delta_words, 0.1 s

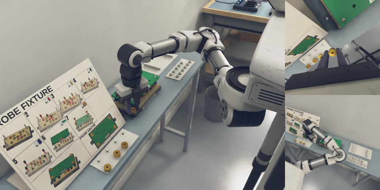R -44 605 693, 0 100 0, 82 0 57, 25. Base. Camera 710, -1 61 79, 100 1 0

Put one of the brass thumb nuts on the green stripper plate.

R up 9 away 26 ccw 8 close 25
